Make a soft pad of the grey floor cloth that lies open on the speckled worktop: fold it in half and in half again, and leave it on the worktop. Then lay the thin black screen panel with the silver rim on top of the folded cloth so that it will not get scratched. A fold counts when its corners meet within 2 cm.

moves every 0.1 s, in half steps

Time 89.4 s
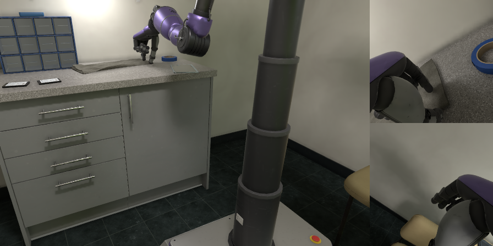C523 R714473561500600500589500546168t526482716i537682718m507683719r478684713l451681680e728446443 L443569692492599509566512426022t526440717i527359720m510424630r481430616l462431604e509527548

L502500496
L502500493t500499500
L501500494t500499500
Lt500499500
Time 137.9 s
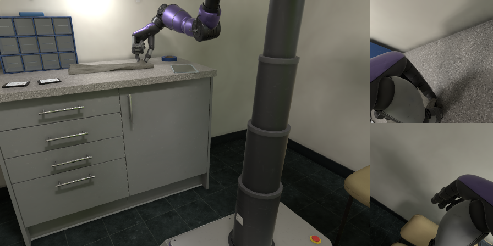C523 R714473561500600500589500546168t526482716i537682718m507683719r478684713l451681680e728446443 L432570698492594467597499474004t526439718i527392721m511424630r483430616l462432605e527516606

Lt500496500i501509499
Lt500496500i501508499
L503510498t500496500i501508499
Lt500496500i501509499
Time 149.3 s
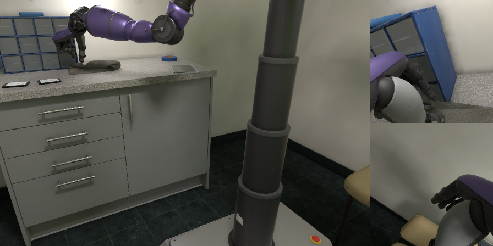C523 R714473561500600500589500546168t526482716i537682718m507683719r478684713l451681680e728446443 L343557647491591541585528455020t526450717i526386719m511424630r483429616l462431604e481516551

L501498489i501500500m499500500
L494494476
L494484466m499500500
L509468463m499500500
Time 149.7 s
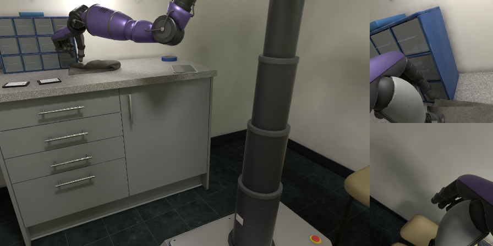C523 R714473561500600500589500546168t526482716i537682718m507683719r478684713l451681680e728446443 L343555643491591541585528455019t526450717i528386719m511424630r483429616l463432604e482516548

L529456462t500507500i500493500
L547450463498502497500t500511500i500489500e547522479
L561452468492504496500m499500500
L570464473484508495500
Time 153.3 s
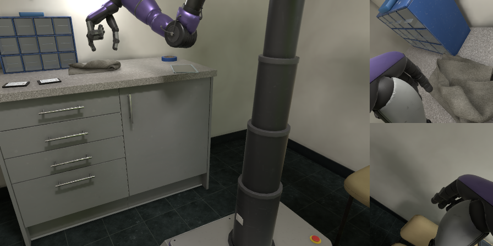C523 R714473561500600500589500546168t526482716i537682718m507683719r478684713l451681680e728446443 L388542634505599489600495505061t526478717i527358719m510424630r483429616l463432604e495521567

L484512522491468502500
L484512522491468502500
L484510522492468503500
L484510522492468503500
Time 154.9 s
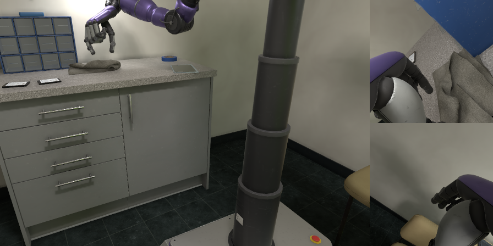C523 R714473561500600500589500546168t526481716i537682718m507683719r478684713l451681680e728446443 L382547644513598482584498554050t526471717i526366719m511424630r483429616l463432604e492507604

L496500501502528493500t500489500i500512500
L496500501502532493500t500491500i500504500
L493500501502534493500i500504500
L493502501502536493500t500498500i500504500
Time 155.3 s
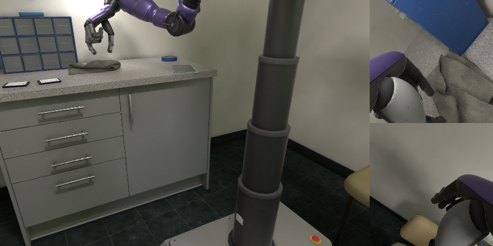C523 R714473561500600500589500546168t526482716i537682718m507683719r478684713l451681680e728446443 L382547645514597480594493534036t526461718i526373719m511424630r483429616l463432604e494509601

L494500502504536495500t500499500
L494500502505534494500t500497500i500502500
L494500502504534492500t500492499i500505499m500500496r500500496l500500497
L494500502504534492500t500499500i500502500m500500501r500501500l501500500
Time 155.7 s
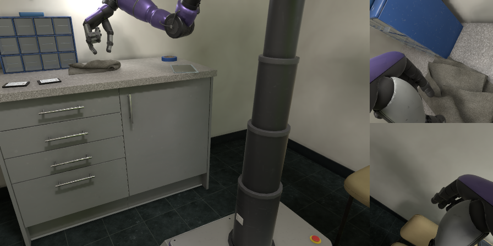C523 R714473561500600500589500546168t526482716i537682718m507683719r478684713l451681680e728446443 L381547646514596477599486503029t526455717i527378719m511424628r483429614l463432603e493511595

L493502501504534492500t500502500m500500501l500500501
L494502499505534491500r500500502
L496502501505534491500e494510466
L494502502507534492500
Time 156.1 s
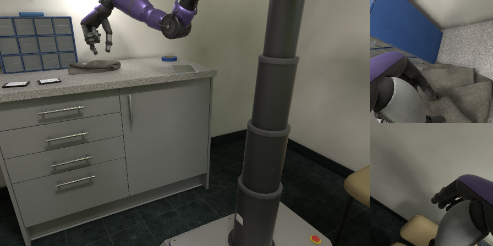C523 R714473561500600500589500546168t526482716i537682718m507683719r478684713l451681680e728446443 L380547646514596475596480479032t526459717i527377719m511424629r483430616l463432604e489512589

L493504501505534491500e491506466
L493504501505534491500
L494504502505534491500
L496506501505534491500
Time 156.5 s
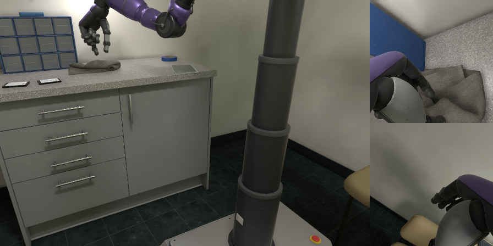C523 R714473561500600500589500546168t526482716i537682718m507683719r478684713l451681680e728446443 L380548647513595472583474450032t526459717i527377719m511424629r483430616l463432605e483511582

L494506499507534492500
L493504501507534492500
L493506501505534491500
L494506502505534491500
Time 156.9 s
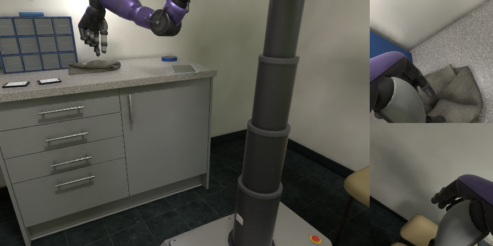C523 R714473561500600500589500546168t526482716i537682718m507683719r478684713l451681680e728446443 L379549647512595471564471429032t526459717i527377719m511424629r483430616l463432605e477509578

L496506501504534492500
L496504501504534492500
L493504501505532491500
L493504501505530491500e488494501
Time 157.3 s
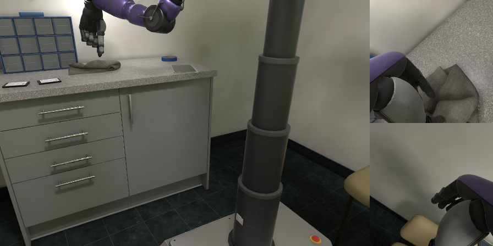C523 R714473561500600500589500546168t526482716i537682718m507683719r478684713l451681680e728446443 L378550648509595469540468414032t526459717i527377719m511424629r483430616l463432605e470505575

L494504499505526494500
L496504501504518495500
L497502500503508498500
hold
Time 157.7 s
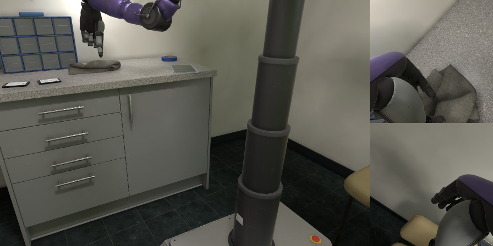C523 R714473561500600500589500546168t526482716i537682718m507683719r478684713l451681680e728446443 L378551648509595470528469409032t526459717i527377719m511424629r483430616l463432605e466503575

L496500498
hold
hold
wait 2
L498502497
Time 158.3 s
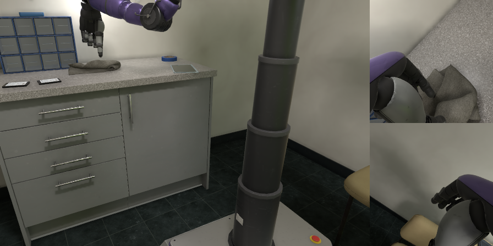C523 R714473561500600500589500546168t526482716i537682718m507683719r478684713l451681680e728446443 L378551648509595471529469409032t526459717i527377719m511424629r483430616l463432605e466503575

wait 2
L497500500
hold
L497508500
L496522498499500498500
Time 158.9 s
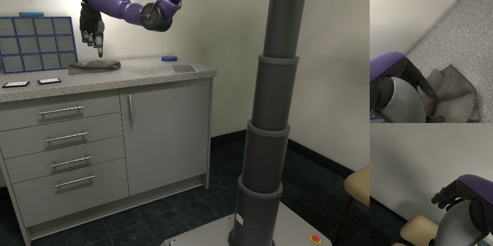C523 R714473561500600500589500546168t526482716i537682718m507683719r478684713l451681680e728446443 L378551648509595471529469409032t526459717i527377719m511424629r483430616l463432605e467503575

L496536498
L497540500
L497536500
L499528498
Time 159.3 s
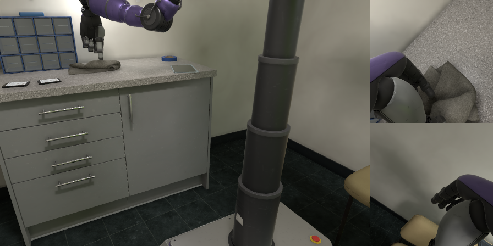C523 R714473561500600500589500546168t526482716i537682718m507683719r478684713l451681680e728446443 L378559648510595469528468410032t526459717i527377719m511424629r483430616l463432605e467504574

L499518498503500500500
L496510498
L496504498
hold
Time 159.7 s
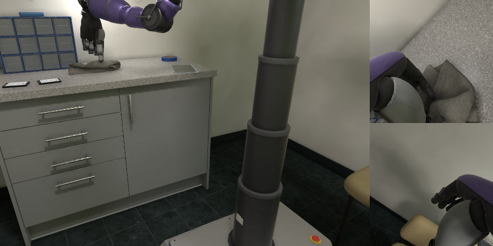C523 R714473561500600500589500546168t526482716i537682718m507683719r478684713l451681680e728446443 L378562648510595470528469409032t526459717i527377719m511424629r483430616l463432605e468504574

Lt500495500i499504500
hold
Li500505500
Lt500496500i500505500
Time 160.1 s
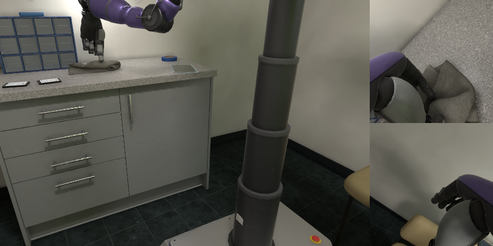C523 R714473561500600500589500546168t526482716i537682718m507683719r478684713l451681680e728446443 L378562648510595471529469409026t526454717i526380719m511424629r483430616l463432605e468505574

Li500505500
Lt500497500i500505500
Lt500497500i500505500
Lt500497500i500505500
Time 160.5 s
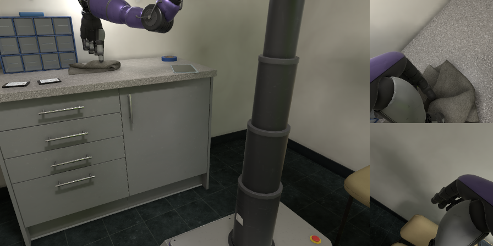C523 R714473561500600500589500546168t526482716i537682718m507683719r478684713l451681680e728446443 L378562648510595471528469409021t526451717i527385720m511424629r483430616l463432605e468505574

Lt500497500i500505500
Lt500497500i500506500
Lt500497500i500506500
Lt500496500i500506500
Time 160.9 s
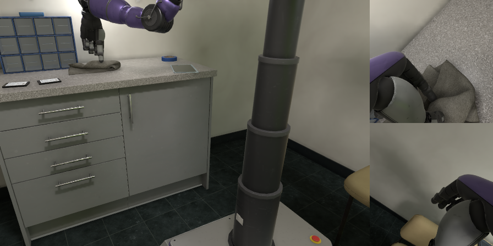C523 R714473561500600500589500546168t526482716i537682718m507683719r478684713l451681680e728446443 L378562648510595471528469409014t527448717i527391720m511424630r483430616l463432605e468505574

Lt500496500i501506500
Lt500496500i501506500
Lt500496500i501506500
Lt499496500i500506499
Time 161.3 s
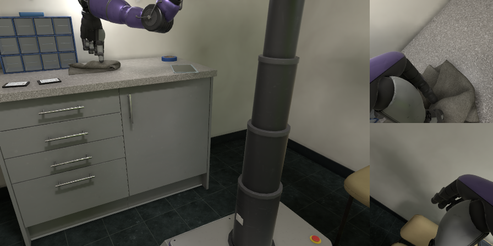C523 R714473561500600500589500546168t526482716i537682718m507683719r478684713l451681680e728446443 L378562648510595471529469409005t527443718i528399720m511424630r483430616l463432605e468505574

Lt499496500i500507499
Lt499496500i500506500
Lt500495500
Lt500495500i501505500
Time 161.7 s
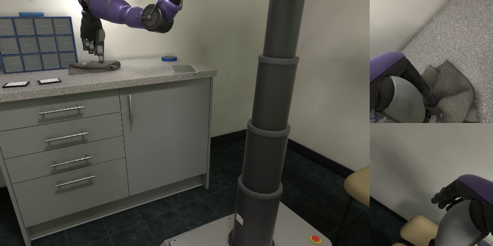C523 R714473561500600500589500546168t526482716i537682718m507683719r478684713l451681680e728446443 L378562648510595471529469409000t526438718i528406720m511424630r483430616l463432605e468505574

Lt500495500i501506499
Lt500494500i501506499
Lt500493500
Lt500491497i501510497m500500499r500500499l501500499
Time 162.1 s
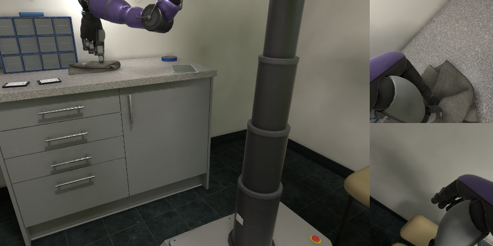C523 R714473561500600500589500546168t526482716i537682718m507683719r478684713l451681680e728446443 L378562648510595471529469409000t526436719i529408720m511424630r483430616l463432605e468505574

Lt502477492i504523492m500500495r500499495l501499496
Lt504464486i507535485m500501494r500500495l501499495
Lt504460485i507537484m500500494r500500495l501499496
Lm500500494r500500495l501499496
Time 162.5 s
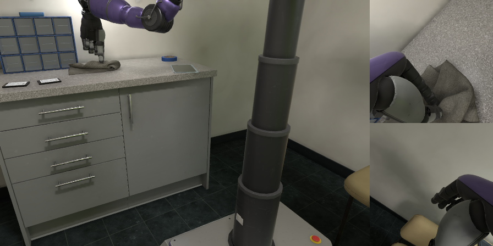C523 R714473561500600500589500546168t526482716i537682718m507683719r478684713l451681680e728446443 L378562648510595471529469409000t526436719i529410720m511424624r483430611l463431600e468505574

L496504498m500500494r500499495l501499496
Lm500500495r500499495l501499496
Lm500500495r499499495l500499496
L497502500m500500495r499499495l500499496
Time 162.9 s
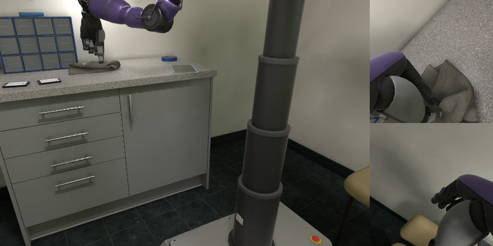C523 R714473561500600500589500546168t526482716i537682718m507683719r478684713l451681680e728446443 L378562648510595471529469409000t526436719i529410720m511424617r483429604l463429594e468505574

Lm500499495r499499495l500499496
Lm500499496r500498496l500499496
L497502500m500498497l500499497
Lm500498498r499498498
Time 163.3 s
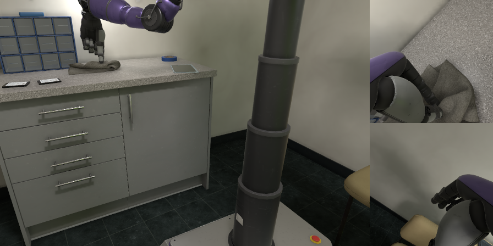C523 R714473561500600500589500546168t526482716i537682718m507683719r478684713l451681680e728446443 L378562648510595471529469409000t526436719i529410720m511423611r483428599l462428590e468505574

L497504500r499497499
hold
Lr500498499
L496502498
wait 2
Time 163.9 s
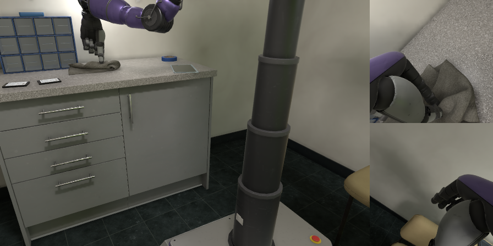C523 R714473561500600500589500546168t526482716i537682718m507683719r478684713l451681680e728446443 L378563648510595470529469409000t526436719i529410720m511421610r483425598l462427589e468505574

L497504500
hold
hold
hold
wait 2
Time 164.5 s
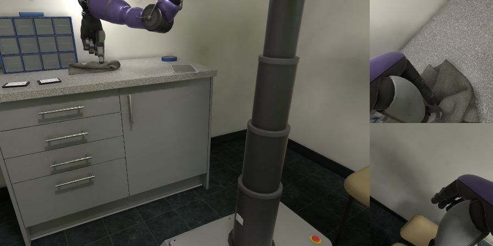C523 R714473561500600500589500546168t526482716i537682718m507683719r478684713l451681680e728446443 L378563648510595470529469409000t527436719i529410720m511421610r483425598l462427589e468505574

L498488491503500500500e523514500
L497472482507500502500e526518495
L494464479508500504500
L494468476510500503500
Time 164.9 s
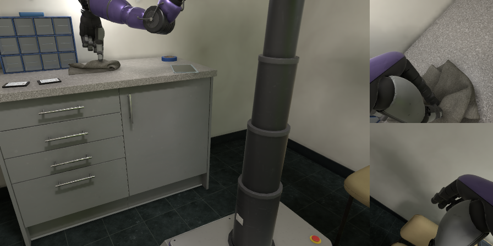C523 R714473561500600500589500546168t526482716i537682718m507683719r478684713l451681680e728446443 L377558646507596475529474408000t526436719i529410720m511421610r483425598l462427589e470507572

L492474473511500501500
L488480469511500501500e513518462
L486482465511500501500e504512444
L486484463511498501500e503510435
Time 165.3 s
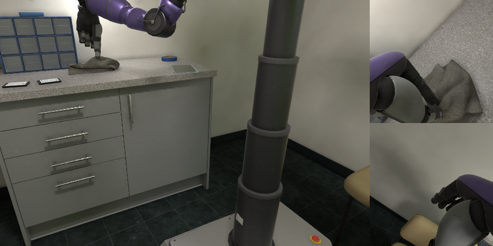C523 R714473561500600500589500546168t526482716i537682718m507683719r478684713l451681680e728446443 L375553640504599483530483406000t526435719i529410720m511421610r483425598l462427589e471509562

L485484464513498500500e504510436
L486488468513498500500e513512455
L490494480
L495498494503500498500
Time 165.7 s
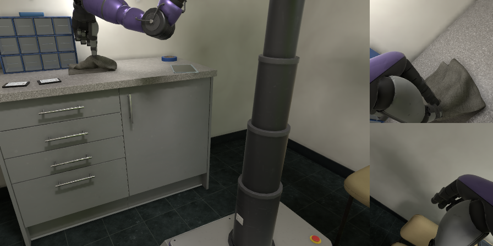C523 R714473561500600500589500546168t526482716i537682718m507683719r478684713l451681680e728446443 L373550635502600491532491406000t526435719i529410720m511421610r483425598l462427589e471510552

hold
hold
hold
hold
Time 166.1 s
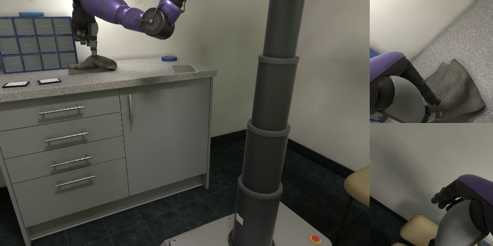C523 R714473561500600500589500546168t526482716i537682718m507683719r478684713l451681680e728446443 L373550635503600491531491405000t526435719i529410720m511421610r483425598l462427589e470509552

hold
L492504483505500504500
L484506467511498504500
L480508458515498503500
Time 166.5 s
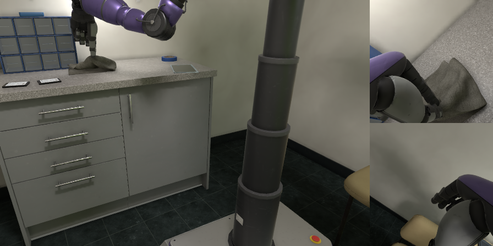C523 R714473561500600500589500546168t526482716i537682718m507683719r478684713l451681680e728446443 L371551632501600495532495405000t526435719i529410720m511421610r483425598l462427589e472511549

L478508459516498505500
L478512462516498505500
L480516465515498503500
L479516466514498505500e539522488
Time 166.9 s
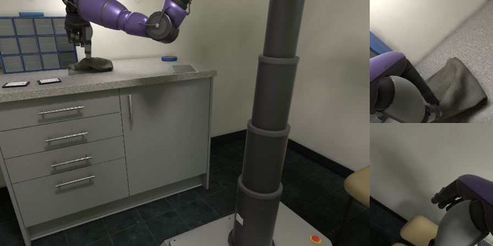C523 R714473561500600500589500546168t526482716i537682718m507683719r478684713l451681680e728446443 L367553625497600507533508406000t526435719i529410720m511421610r483425598l462427589e477513543

L476518466515496506500
L477518470515496506500
L478516472512498506500
L485512481
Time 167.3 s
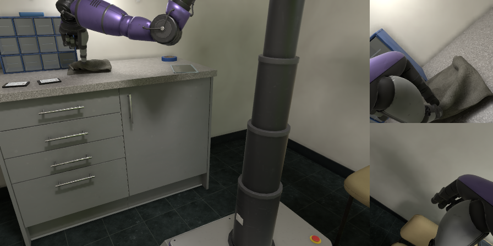C523 R714473561500600500589500546168t526482716i537682718m507683719r478684713l451681680e728446443 L362556619493598519534520408000t526435719i529410720m511421610r483425598l462427589e480515540

hold
L498500501500498500500
L498500501
hold
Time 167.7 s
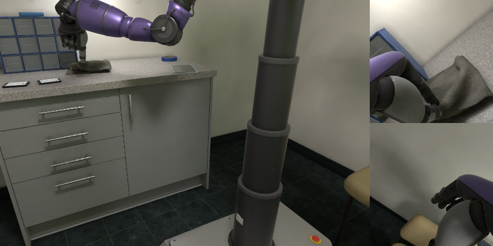C523 R714473561500600500589500546168t526482716i537682718m507683719r478684713l451681680e728446443 L362556618493598520534521408000t526435719i529410720m511421610r483425598l462427589e481516540

hold
hold
L497504500496492501500
L497508502491482502500
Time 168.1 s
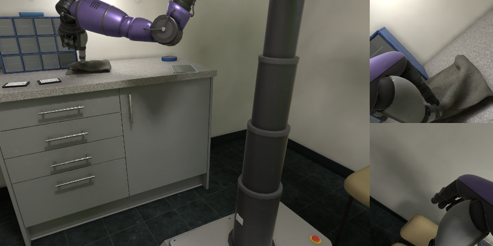C523 R714473561500600500589500546168t526481716i537682718m507683719r478684713l451681680e728446443 L362557618492598518537520409000t526435719i529410720m511421610r483425598l462427589e482516540

L498508504490480500500e547524524
L497508502491480502500
L496510501490480503500
L496510501490478503500
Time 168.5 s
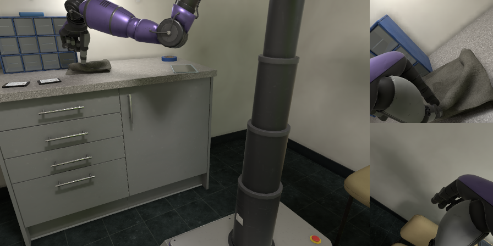C523 R714473561500600500589500546168t526482716i537682718m507683719r478684713l451681680e728446443 L361558618490599511549515414000t526435719i529410720m511421610r483425598l462427589e487519544

L497508502490478503500
L497508502488480501500
L497510502488480501500
L497510502490480503500e539516538
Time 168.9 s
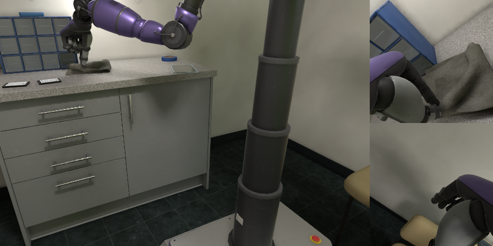C523 R714473561500600500589500546168t526482716i537682718m507683719r478684713l451681680e728446443 L361560618488599501565508424000t526435719i529410720m511421610r483425598l462427589e492521550

L497510502490482503500e541514539
L497508502490484503500
L496504501491490502500
L497504500496496501500
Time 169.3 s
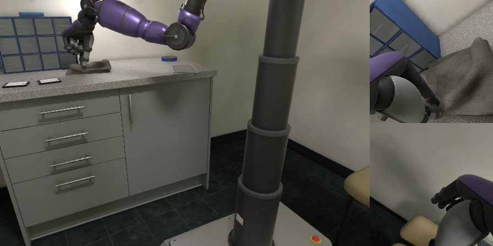C523 R714473561500600500589500546168t526482716i537682718m507683719r478684713l451681680e728446443 L361562618488599494573505432000t526435719i529410720m511421610r483425598l462427589e495522556

hold
hold
hold
hold
L497500500t504466487i506531487m500500501r499500501l500500501
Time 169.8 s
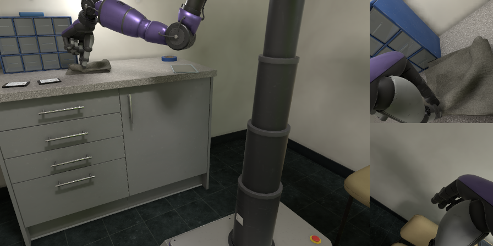C523 R714473561500600500589500546168t526482716i537682718m507683719r478684713l451681680e728446443 L361562618487599493574505432000t526435719i529410720m511421610r483425598l462427589e495522556

Lt502485494i502511495m500501503r500501503l501500505
L499498498t501506498i498486500m500501510r500502509l502503511
Lt500514500i497478500m500502511r500503509l502504512
Lt501517501i497477500
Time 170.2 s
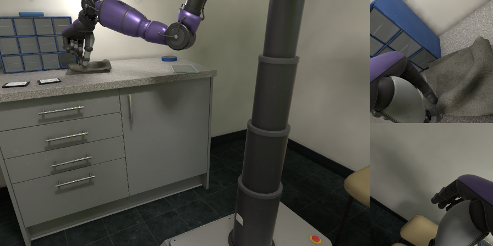C523 R714473561500600500589500546168t526482716i537682718m507683719r478684713l451681680e728446443 L361561618487599493574505432009t526444717i527394720m511423621r482428608l463431600e495522556

L496500498t500511501i498485500m500500504r500500503l501502505
L496498498t500503500i499496500m500500504r500500503l500500503
L497494500i500501500r500500504
L497482500t500499500m499500504r500500504
